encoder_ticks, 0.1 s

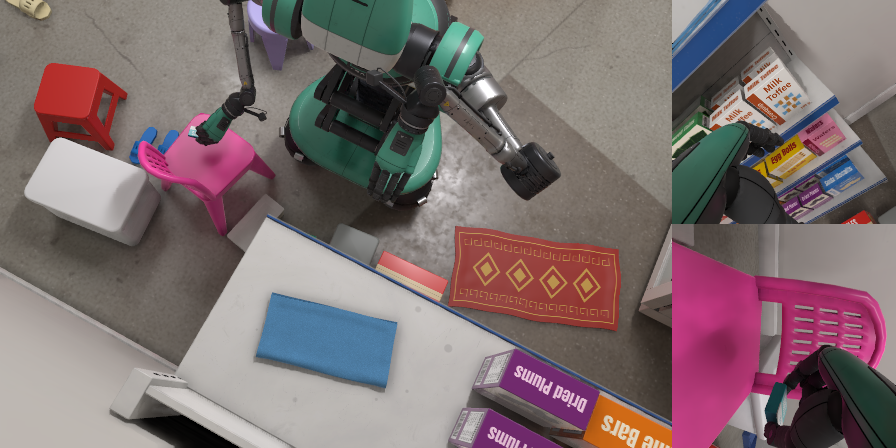R joints -3 50 -35 90 -59 -53 68, 358 -451 346, 20 -76 -61, 97 26 0, 19, tips 15 22 124, 15 68 126, 6 45 64, -10 43 57, -22 42 52. L joints 123 57 -44 127 90 -116 64, 441 187 997, 0 0 -100, -100 0 0, 96, tips 15 12 123, 21 -106 124, 4 -106 125, -13 -107 122, -28 -104 102. Torso joints 55. Camera 909 293 2189, -25 -11 -96, -47 88 2
2019,2621,1645,3067,1372,1445,2826,19,15,22,124,15,68,126,6,45,64,-10,43,57,-22,42,52,3449,2699,1542,3493,3077,733,2778,96,15,12,123,21,-106,124,4,-106,125,-13,-107,122,-28,-104,102,55

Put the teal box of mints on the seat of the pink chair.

2073,2554,1621,2962,1320,1473,2858,4,16,30,123,16,60,124,6,45,64,-10,43,57,-22,42,52,3448,2700,1541,3494,3076,734,2778,96,15,12,123,21,-106,124,4,-106,125,-13,-107,122,-28,-104,102,55
